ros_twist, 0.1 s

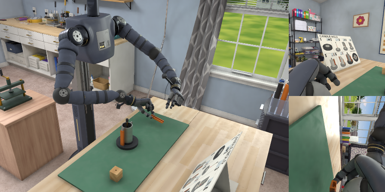R 533 -109 60, 79 -7 -62, 14 99 7, 4, tips 14 33 124, 16 60 126, 6 44 65, -9 41 58, -21 40 52. L 623 -70 129, -9 -80 -59, -77 43 -46, 14, tips 15 -26 124, 15 -67 126, 6 -44 74, -10 -40 66, -21 -39 60. Base. Camera 1048 -1184 814, -41 78 -47, 88 48 3

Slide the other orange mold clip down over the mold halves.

right_twist: {linear: {x: -0.002, y: -0.031, z: 0.042}, angular: {x: 0.22, y: 0.23, z: -0.17}}
right_gripper: {position: 0.000}
right_thumb: {thumb_x: 0.000, thumb_y: 0.000, thumb_z: 0.000}
right_index: {index_x: 0.000, index_y: 0.000, index_z: 0.000}
right_middle: {middle_x: 0.000, middle_y: 0.000, middle_z: 0.000}
right_ring: {ring_x: 0.000, ring_y: 0.000, ring_z: 0.000}
right_little: {little_x: 0.000, little_y: 0.000, little_z: 0.000}
left_twist: {linear: {x: 0.000, y: 0.000, z: 0.000}, angular: {x: 0.00, y: 0.00, z: 0.00}}
left_gripper: {position: 0.014}
left_thumb: {thumb_x: 0.000, thumb_y: 0.000, thumb_z: 0.000}
left_index: {index_x: 0.000, index_y: 0.000, index_z: 0.000}
left_middle: {middle_x: 0.000, middle_y: 0.000, middle_z: 0.000}
left_ring: {ring_x: 0.000, ring_y: 0.000, ring_z: 0.000}
left_little: {little_x: 0.000, little_y: 0.000, little_z: 0.000}
cmd_vel: {linear: {x: 0.000, y: 0.000}, angular: {z: 0.00}}
